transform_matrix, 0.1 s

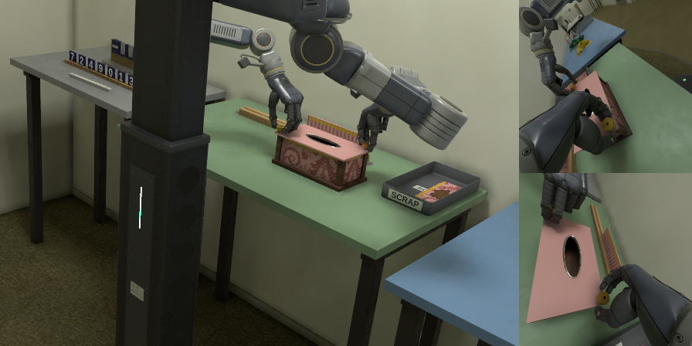R 509 -106 109, -1 -1 -100, 60 80 -1, 32, tips 15 23 124, 24 70 125, 7 70 125, -10 41 61, -22 40 56. L 405 113 111, -1 0 -100, -2 100 0, 31, tips 15 -24 124, 24 -71 125, 6 -70 125, -10 -40 63, -22 -40 55. Base. Camera -1059 -1070 764, 70 60 -39, 68 -73 10
right matrix: -0.803 0.596 -0.007 0.509 0.596 0.803 -0.009 -0.106 0.000 -0.011 -1.000 0.109; gripper: 0.032; thumb: 0.015 0.023 0.124; index: 0.024 0.070 0.125; middle: 0.007 0.070 0.125; ring: -0.010 0.041 0.061; little: -0.022 0.040 0.056
left matrix: -1.000 -0.022 -0.007 0.405 -0.022 1.000 0.001 0.113 0.007 0.001 -1.000 0.111; gripper: 0.031; thumb: 0.015 -0.024 0.124; index: 0.024 -0.071 0.125; middle: 0.006 -0.070 0.125; ring: -0.010 -0.040 0.063; little: -0.022 -0.040 0.055
base: 0.000 0.000 0.000

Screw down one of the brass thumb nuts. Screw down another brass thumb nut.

right matrix: -0.963 0.268 -0.003 0.510 0.268 0.963 -0.001 -0.106 0.003 -0.002 -1.000 0.111; index: 0.024 0.069 0.125; ring: -0.010 0.041 0.063; little: -0.022 0.040 0.058
left matrix: -0.929 -0.371 -0.008 0.404 -0.371 0.929 -0.002 0.113 0.008 0.001 -1.000 0.111; index: 0.024 -0.070 0.126; ring: -0.010 -0.040 0.064; little: -0.022 -0.040 0.056
